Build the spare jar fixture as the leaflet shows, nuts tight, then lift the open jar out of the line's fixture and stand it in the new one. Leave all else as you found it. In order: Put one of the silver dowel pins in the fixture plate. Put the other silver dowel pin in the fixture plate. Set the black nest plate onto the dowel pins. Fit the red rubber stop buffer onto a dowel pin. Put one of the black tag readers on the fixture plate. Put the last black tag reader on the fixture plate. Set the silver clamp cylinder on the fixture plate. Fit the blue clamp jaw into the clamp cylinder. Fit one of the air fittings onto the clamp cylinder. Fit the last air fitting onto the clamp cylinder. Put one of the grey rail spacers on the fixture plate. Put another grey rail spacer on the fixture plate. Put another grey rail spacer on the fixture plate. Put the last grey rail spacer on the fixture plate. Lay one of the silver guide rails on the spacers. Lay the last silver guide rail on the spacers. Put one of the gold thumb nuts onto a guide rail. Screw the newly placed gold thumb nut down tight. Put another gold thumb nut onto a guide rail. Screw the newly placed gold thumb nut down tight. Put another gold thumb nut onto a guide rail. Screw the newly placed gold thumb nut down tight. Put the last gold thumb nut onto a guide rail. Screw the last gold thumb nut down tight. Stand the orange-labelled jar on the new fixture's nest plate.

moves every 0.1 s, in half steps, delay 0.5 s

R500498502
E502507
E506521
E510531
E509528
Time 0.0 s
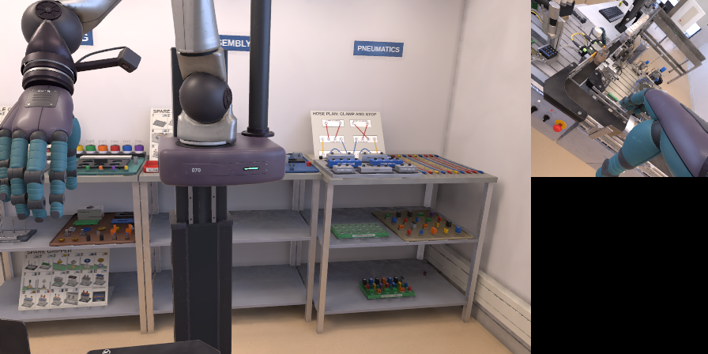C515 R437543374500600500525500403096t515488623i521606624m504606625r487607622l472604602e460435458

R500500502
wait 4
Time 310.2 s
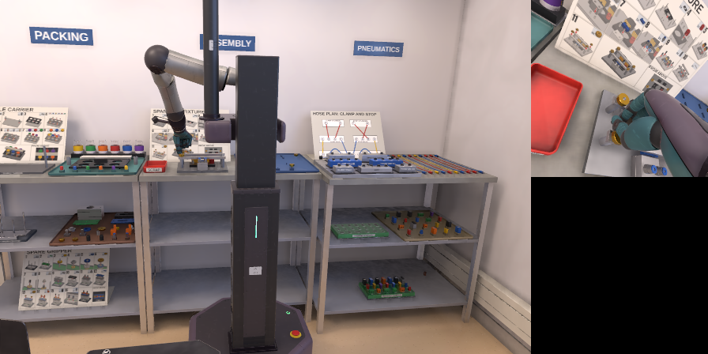C515 R401601721499600501507499600000t526559616i517557623m507546561r490544555l478543550e406496623

R507498493t493488505i500501500r500499504l501499503
R507496493t492479505i499507500m500500503r500499504l501499503
R507494493t492471505i499512500m500499507r500498507l501498505
R507494493t492470505i500511500m500499505r500499504l500499503
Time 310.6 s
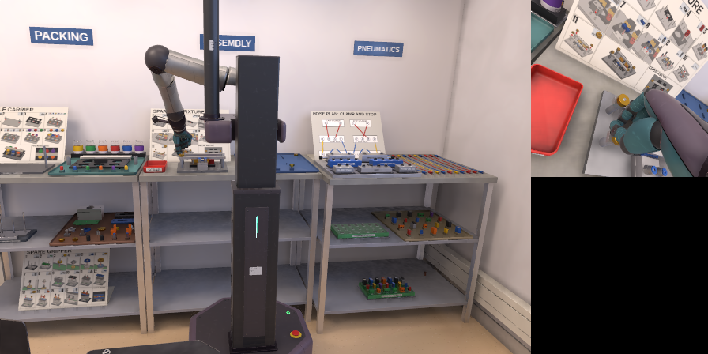C515 R401601722499600501507499600000t524550618i515560625m507546560r489544554l477543549e406496623

Rt490470505
Rt492482502m500500502r500500502l500500502
Rt498497501m499500504r500499503
Rt501504500
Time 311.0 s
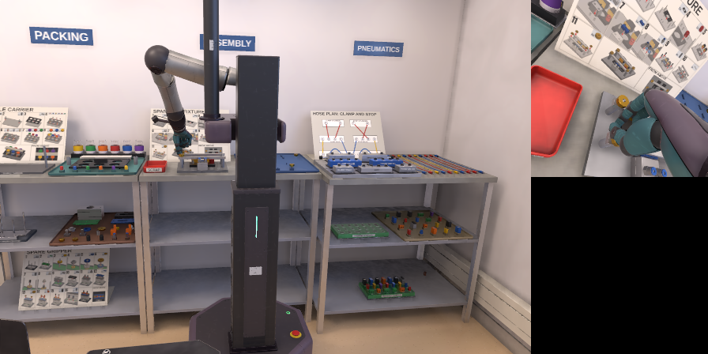C515 R400600722499600501507499600000t523546619i515566626m507544566r490542560l478541554e406496623

Rl501500502
hold
Rt501503500i500497500
R504500499500492500500t500505499i500494499
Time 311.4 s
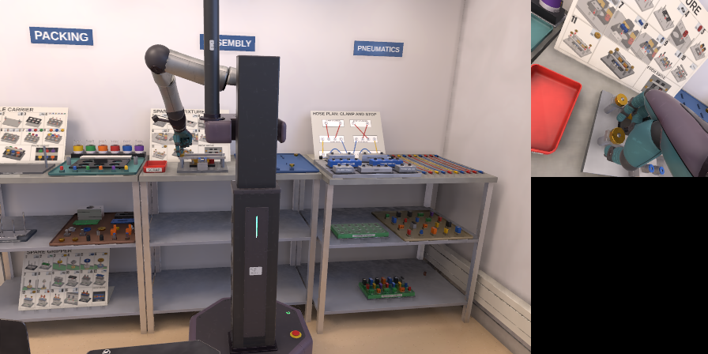C515 R401600721499600501507499600031t513513625i515575626m507543571r490541564l478540557e406495622

R511506496498480500500t500501500i500498500
R517508495498470498500t501507499i501492499e547350669
R515502494500464498500t500499500i499500500e578336718
R507492495502460500500t500501500i499500500
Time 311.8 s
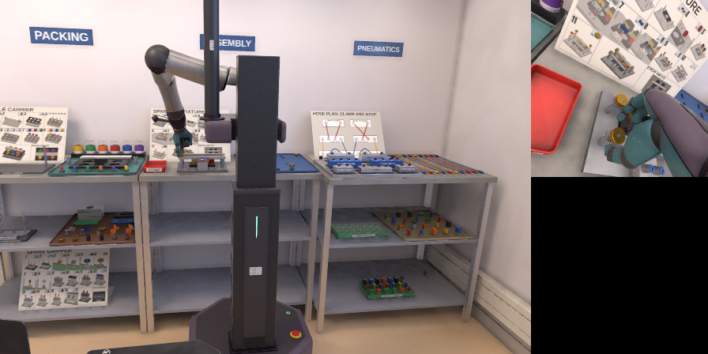C515 R401600721499600501507499600025t515519625i515575626m506543574r490540566l479539559e406496622

R501488494502458502500t500498500i499503500
R497492493500446502500
R497496493500432502500
R498496498499426504500t500504500i500496500
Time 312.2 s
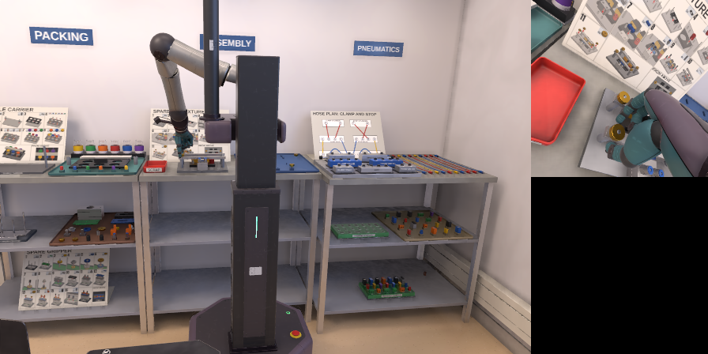C515 R404602720501600499494501600017t515524624i516569625m506543574r490540566l479539559e412478643

R498498498499446504500
Ri500496500
Rt500503500i500495500
R501502496t500503500
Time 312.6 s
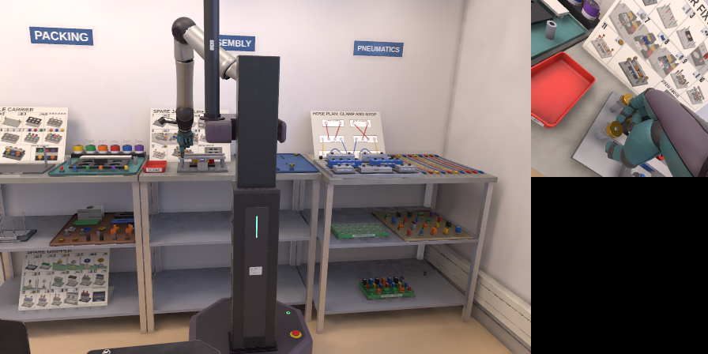C515 R404601720502600500467500594020t515522624i515571625m506543574r490540566l479539559e425466669

Ri500501500
Rt500503500i500501499
R504500499500498500500t500503501i500501500
Rt500503500
